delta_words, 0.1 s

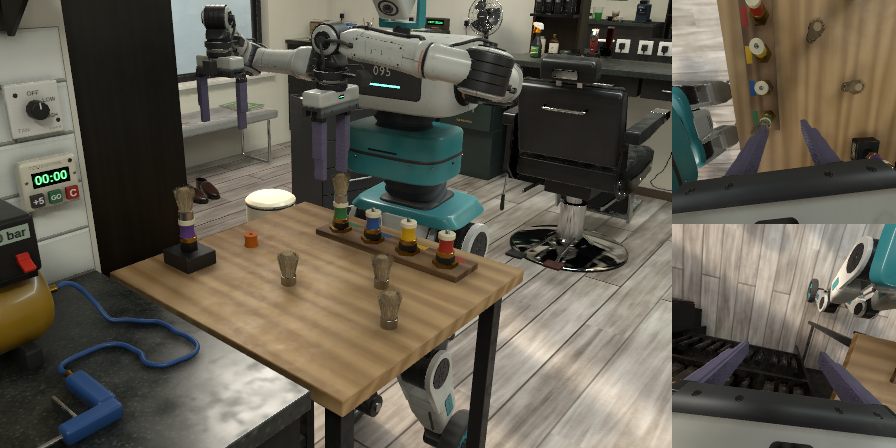R -295 362 1635, 0 100 0, 80 0 -61, 128. L -8 375 1240, 0 100 0, -59 0 -81, 62. Base. Camera 542, 0 37 93, 100 0 0

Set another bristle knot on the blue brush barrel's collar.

R right 0 L left 12 down 5 near 27 ccw 8
